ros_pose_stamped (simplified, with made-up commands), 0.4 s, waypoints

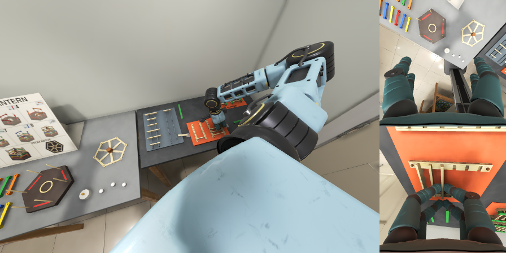R 251 -457 835, -24 -22 -95, 86 -50 -11, 0, tips 19 -8 132, 19 8 132, -19 6 131, -19 -6 132. L 533 249 1180, 0 0 -100, 0 -100 0, 112, tips 19 66 131, 19 -66 131, -19 -66 131, -19 66 131. Base. Head -47 57. Camera 102 -52 1430, 38 -40 -84, -73 -69 0
right_pose: {position: {x: 0.2515, y: -0.4572, z: 0.8346}, orientation: {x: 0.851, y: 0.498, z: -0.162, w: 0.032}}
right_gripper: {position: 0.0000}
right_thumb: {thumb_x: 0.0185, thumb_y: -0.0083, thumb_z: 0.1316}
right_index: {index_x: 0.0186, index_y: 0.0076, index_z: 0.1315}
right_middle: {middle_x: -0.0186, middle_y: 0.0064, middle_z: 0.1312}
right_ring: {ring_x: -0.0186, ring_y: -0.0060, ring_z: 0.1315}
left_pose: {position: {x: 0.5332, y: 0.2487, z: 1.1800}, orientation: {x: -1.000, y: 0.000, z: 0.001, w: 0.000}}
left_gripper: {position: 0.1117}
left_thumb: {thumb_x: 0.0186, thumb_y: 0.0661, thumb_z: 0.1310}
left_index: {index_x: 0.0186, index_y: -0.0661, index_z: 0.1310}
left_middle: {middle_x: -0.0186, middle_y: -0.0661, middle_z: 0.1310}
left_ring: {ring_x: -0.0186, ring_y: 0.0661, ring_z: 0.1310}
base: {forward: 0.0000, left: 0.0000, turn_left: 0.000}
head: {pan: -0.814, tilt: 0.987}

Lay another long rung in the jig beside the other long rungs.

right_pose: {position: {x: 0.2514, y: -0.4573, z: 0.8343}, orientation: {x: 0.851, y: 0.498, z: -0.162, w: 0.032}}
right_gripper: {position: 0.0077}
right_thumb: {thumb_x: 0.0185, thumb_y: -0.0118, thumb_z: 0.1315}
right_index: {index_x: 0.0186, index_y: 0.0113, index_z: 0.1316}
right_middle: {middle_x: -0.0186, middle_y: 0.0098, middle_z: 0.1313}
right_ring: {ring_x: -0.0186, ring_y: -0.0094, ring_z: 0.1316}
left_pose: {position: {x: 0.5334, y: 0.2485, z: 1.1800}, orientation: {x: -1.000, y: 0.000, z: 0.001, w: 0.000}}
base: {forward: 0.0000, left: -0.0001, turn_left: 0.000}
head: {pan: -0.813, tilt: 0.987}
